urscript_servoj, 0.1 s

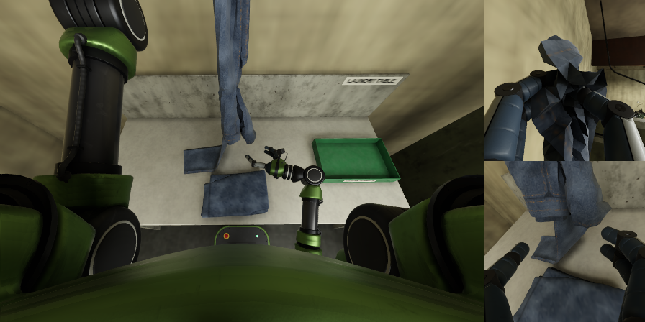R joints 9 -22 126 84 -86 41, 447 -70 367, 74 57 -36, 50 -82 -28, 88, tips 0 -53 146, 12 52 147, -12 53 147. L joints 2 101 54 120 -77 44, 638 40 1260, 35 -77 53, -91 -41 0, 0, tips 0 8 142, 12 -10 145, -12 -8 143. Torso joints 819. Base. Head 0 63. Camera 99 0 984, 45 0 -89, 0 -100 0
servoj([0.1501, -0.3833, 2.2039, 1.4574, -1.4962, 0.7202]) # right
rq_move(78) # right
set_thumb([0.000, -0.053, 0.146]) # right
set_index([0.012, 0.052, 0.147]) # right
set_middle([-0.012, 0.053, 0.147]) # right
servoj([0.0376, 1.7604, 0.9469, 2.1001, -1.3516, 0.7748]) # left
rq_move(255) # left
set_thumb([0.000, 0.008, 0.142]) # left
set_index([0.012, -0.010, 0.145]) # left
set_middle([-0.012, -0.008, 0.143]) # left
set_torso([0.819])
set_base([0.000, 0.000, 0.0000])
set_head([0.0015, 1.0994])

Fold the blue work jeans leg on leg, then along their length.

servoj([-0.0630, -0.3986, 2.2667, 1.3087, -1.2824, 0.7307]) # right
rq_move(73) # right
set_thumb([0.000, -0.054, 0.146]) # right
set_index([0.012, 0.053, 0.146]) # right
servoj([0.0360, 1.7620, 0.9445, 2.1011, -1.3497, 0.7716]) # left
set_thumb([0.000, -0.008, 0.133]) # left
set_index([0.012, 0.004, 0.138]) # left
set_middle([-0.012, 0.005, 0.138]) # left
